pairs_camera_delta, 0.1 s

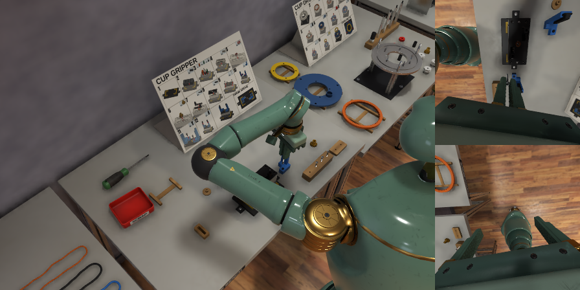R 758 -57 1292, 0 65 76, 82 43 -37, 110. L 211 26 1292, 0 65 76, -53 -65 55, 8. Base. Camera 1184, 0 -65 -76

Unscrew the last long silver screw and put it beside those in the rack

R: position x=+1 y=+0 z=+1 rotation rx=-0.1 ry=-0.1 rz=+0.1 | L: position x=+50 y=-14 z=+11 rotation rx=+0.0 ry=+16.2 rz=+19.1 grip=-8 | base forward=+0 left=+0 turn_left=+0.0
